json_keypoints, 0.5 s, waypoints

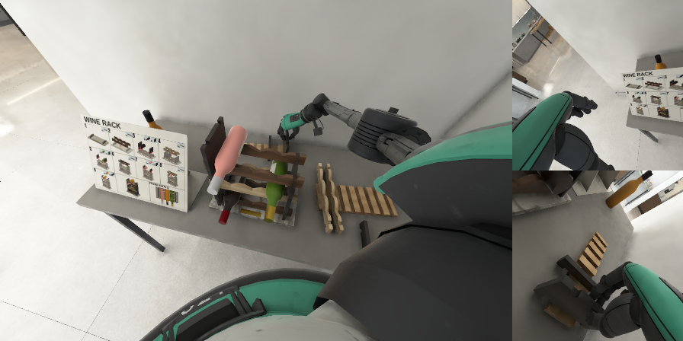R 585 -456 100, 22 -13 -97, 52 86 0, 10, tips 15 32 125, 24 57 126, 7 56 126, -10 41 66, -21 39 60. L 484 356 567, 0 0 -100, -100 0 0, 96, tips 15 12 123, 21 -106 124, 4 -106 125, -13 -107 122, -28 -104 102. Base. Head -27 50. Camera 80 -35 657, 55 -29 -78, -45 -89 1
{"right": {"points": [558.8, -439.7, 216.3, 577.2, -468.5, 100.3, 592.7, -442.9, 100.2], "thumb": [15.4, 31.7, 124.7], "index": [23.7, 56.9, 125.8], "middle": [6.6, 56.5, 126.1], "ring": [-10.2, 40.6, 66.3], "little": [-21.1, 39.4, 59.6]}, "left": {"points": [484.3, 355.8, 686.6, 426.2, 355.7, 566.6, 542.2, 355.6, 566.5], "thumb": [15.0, 12.0, 123.1], "index": [21.1, -105.7, 124.2], "middle": [4.0, -106.2, 125.3], "ring": [-12.6, -106.9, 121.5], "little": [-28.2, -104.4, 102.2]}, "base": [0.0, 0.0, 0.000], "head": [-0.470, 0.873]}

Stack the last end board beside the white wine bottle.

{"right": {"points": [558.3, -440.5, 274.3, 579.5, -464.9, 158.3, 589.8, -447.8, 158.3], "thumb": [16.1, 47.8, 120.9], "index": [22.7, 48.6, 123.8], "middle": [5.4, 51.6, 122.7], "ring": [-10.1, 40.6, 61.0], "little": [-20.2, 39.4, 56.0]}, "left": {"points": [484.1, 355.6, 686.8, 426.0, 355.5, 566.8, 542.0, 355.4, 566.7]}, "base": [0.3, 0.0, 0.000], "head": [-0.468, 0.872]}
